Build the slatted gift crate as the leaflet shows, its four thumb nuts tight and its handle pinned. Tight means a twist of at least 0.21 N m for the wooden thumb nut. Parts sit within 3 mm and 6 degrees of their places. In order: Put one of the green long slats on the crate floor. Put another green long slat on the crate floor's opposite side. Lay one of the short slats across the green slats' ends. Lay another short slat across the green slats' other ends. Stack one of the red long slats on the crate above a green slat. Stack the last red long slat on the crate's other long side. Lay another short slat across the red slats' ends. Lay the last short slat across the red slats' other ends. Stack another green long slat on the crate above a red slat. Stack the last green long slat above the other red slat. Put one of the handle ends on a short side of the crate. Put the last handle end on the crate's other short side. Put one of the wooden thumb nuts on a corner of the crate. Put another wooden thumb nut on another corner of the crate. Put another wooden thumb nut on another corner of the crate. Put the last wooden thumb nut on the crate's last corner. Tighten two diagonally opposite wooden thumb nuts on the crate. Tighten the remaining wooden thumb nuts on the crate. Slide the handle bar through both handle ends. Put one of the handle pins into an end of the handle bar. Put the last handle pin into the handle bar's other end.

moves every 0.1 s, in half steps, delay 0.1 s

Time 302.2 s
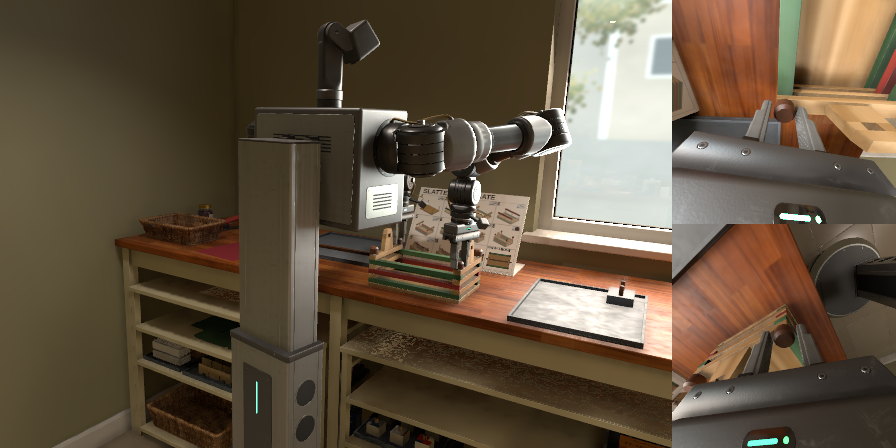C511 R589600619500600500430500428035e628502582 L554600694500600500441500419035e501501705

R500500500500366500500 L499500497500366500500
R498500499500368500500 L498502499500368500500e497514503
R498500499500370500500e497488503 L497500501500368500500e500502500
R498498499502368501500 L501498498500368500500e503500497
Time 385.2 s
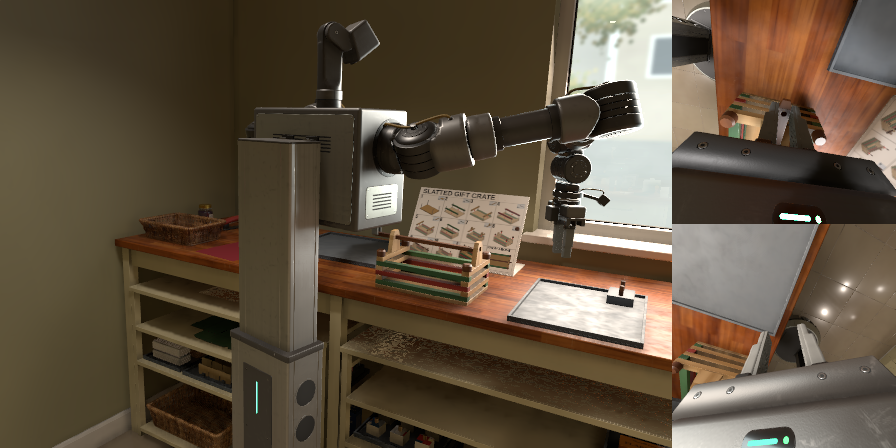C511 R642578573500600500504500400038e633490516 L534590679500600500552500585016e489492711

L519500486
L513500490
hold
L509500493
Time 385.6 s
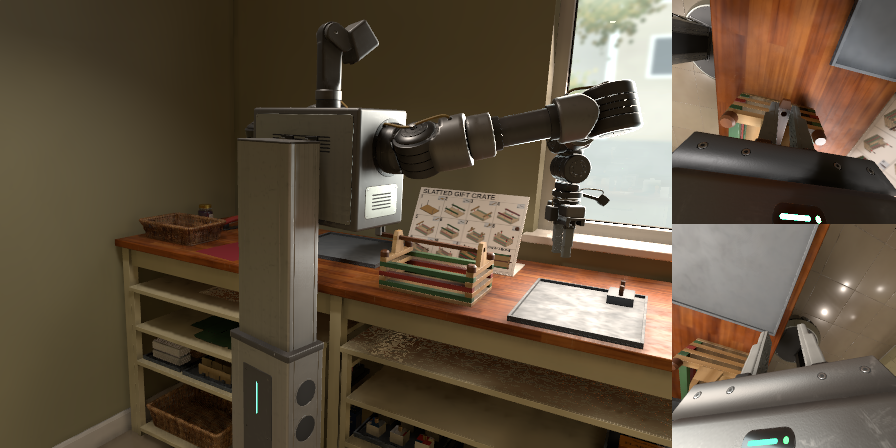C511 R641578573500600500504500400038e633490516 L536590678500600500552500585016e492493709

L509500493500500500514
L509500493499500497513
hold
hold
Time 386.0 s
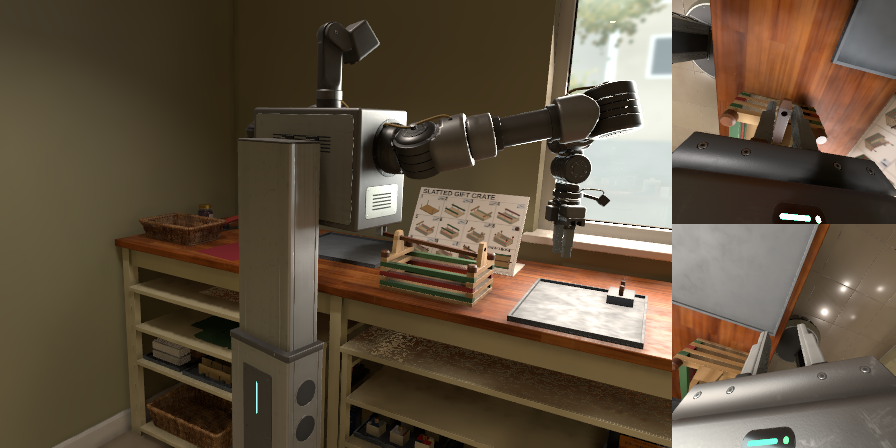C511 R641578573500600500504500400038e633490516 L538590677501600500553500585028e493493709

L499500502500500500500
hold
hold
hold
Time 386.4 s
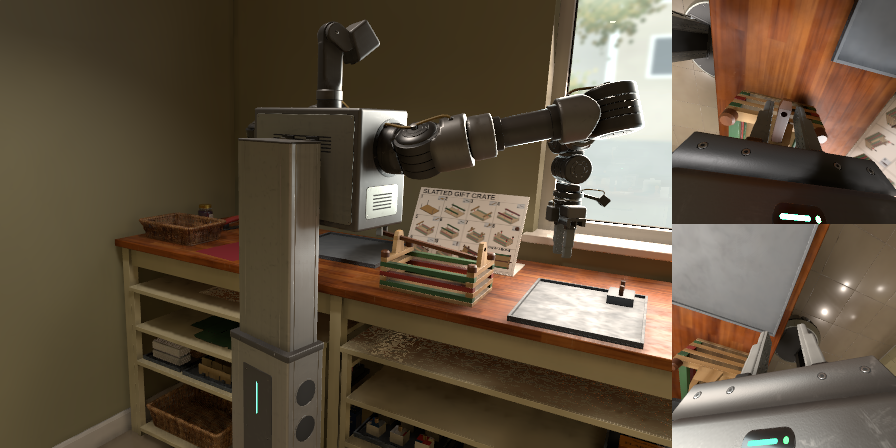C511 R642578573500600500504500400038e633490516 L538590677501600500553500585029e493493709

hold
R490500513499504502492 L500480500
R477500534499508502500 L495460502
R457496564501516503500e506482566 L478446517500508500500
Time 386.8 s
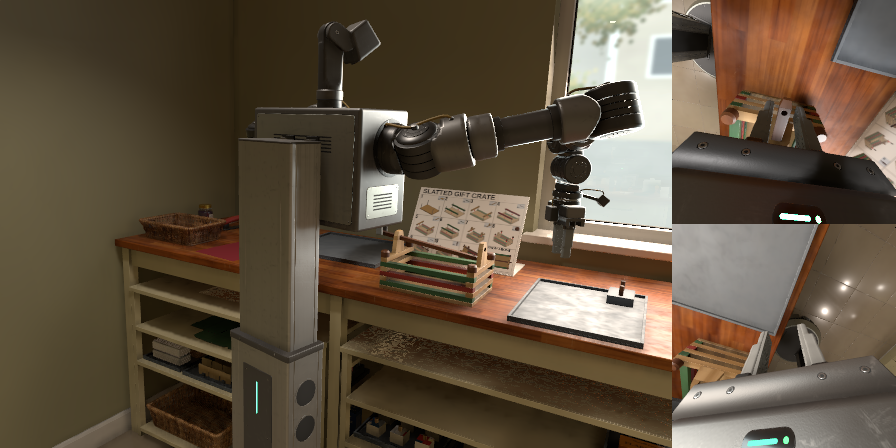C511 R641578574499600500503500400038e633490517 L538588677501600500553500585029e493492709

R441492588501522503500e506476587 L456450536500518500500
R429490604500524504500e505474600 L433462558500530500500
R424492605500524504500e501482603 L416476573499538502500
R428500602500526504500e498486601 L408486578499542502500
